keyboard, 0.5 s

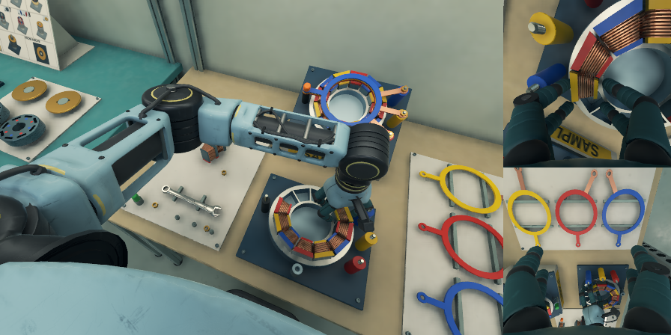R 449 313 136, 0 100 0, -38 0 -93, 112, tips 19 -66 131, 19 66 131, -19 66 131, -19 -66 131. L 199 503 222, 13 99 3, -98 13 -14, 39, tips 19 27 131, 19 -28 131, -19 -27 131, -19 27 131. Base. Camera 1444, 0 83 55, 100 0 0

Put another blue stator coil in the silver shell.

L> a8 r50 w8 q1 x1
